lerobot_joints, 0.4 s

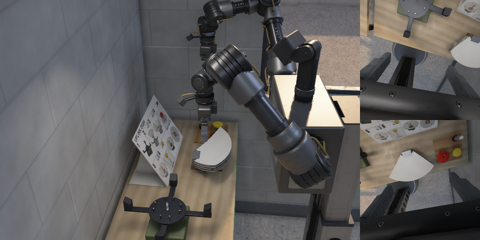R joints -4 130 4 108 -70 38 126, 383 -536 499, 5 4 -100, -13 -99 -5, 110. L joints 141 -9 -112 104 -45 42 -149, 381 -65 469, 0 0 -100, 0 -100 0, 110. Torso joints 810. Base. Camera 362 1243 1351, 7 -84 -54, -100 -6 -3
{"right_j1.pos": -4.1, "right_j2.pos": 130.1, "right_j3.pos": 4.3, "right_j4.pos": 107.9, "right_j5.pos": -70.2, "right_j6.pos": 38.2, "right_j7.pos": 126.3, "right_grip.pos": 100, "left_j1.pos": 141.4, "left_j2.pos": -9.3, "left_j3.pos": -111.5, "left_j4.pos": 104.2, "left_j5.pos": -45.4, "left_j6.pos": 41.5, "left_j7.pos": -149.3, "left_grip.pos": 100, "t1.pos": 810.2, "forward.pos": 0.0, "left.pos": 0.0, "turn_left.pos": 0.0}

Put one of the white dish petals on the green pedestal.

{"right_j1.pos": 9.7, "right_j2.pos": 122.2, "right_j3.pos": -10.4, "right_j4.pos": 109.5, "right_j5.pos": -70.6, "right_j6.pos": 34.5, "right_j7.pos": 127.0, "right_grip.pos": 100, "left_j1.pos": 141.5, "left_j2.pos": -9.3, "left_j3.pos": -111.5, "left_j4.pos": 104.2, "left_j5.pos": -45.4, "left_j6.pos": 41.6, "left_j7.pos": -149.3, "left_grip.pos": 100, "t1.pos": 809.9, "forward.pos": 0.1, "left.pos": 0.0, "turn_left.pos": 0.0}
